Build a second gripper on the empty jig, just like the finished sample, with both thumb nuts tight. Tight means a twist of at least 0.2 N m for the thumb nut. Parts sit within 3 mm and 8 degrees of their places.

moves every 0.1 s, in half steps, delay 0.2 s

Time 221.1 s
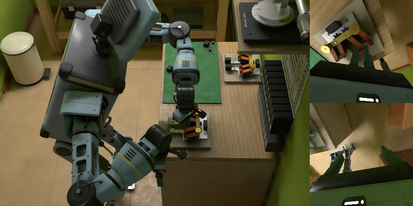C550 R489838451500600500494500400110e430799404 L516872527500600500426500433014e513803603

hold
L500506500
L500510500
L500514500
L500514500
hold
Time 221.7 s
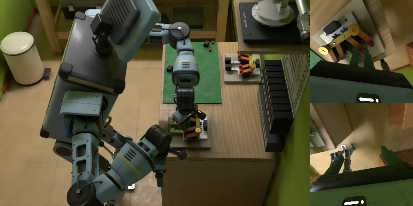C550 R489838450500600500494500400110e429799404 L516874527500600500426500433014e513804603

hold
hold
L500512500
L500522500
L500520500
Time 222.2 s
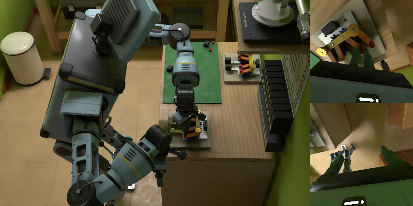C550 R489838450500600500494500400110e430799404 L516876527500600500426500433014e513805602

hold
hold
L498512501
L498506501
L500498500
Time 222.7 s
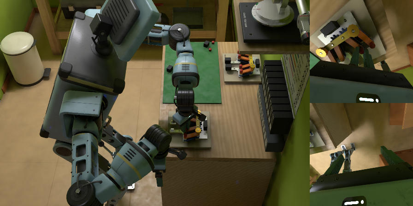C550 R489838451500600500494500400110e430799404 L516877527500600499426500433014e513805602

L500492500
hold
hold
hold
L500502500
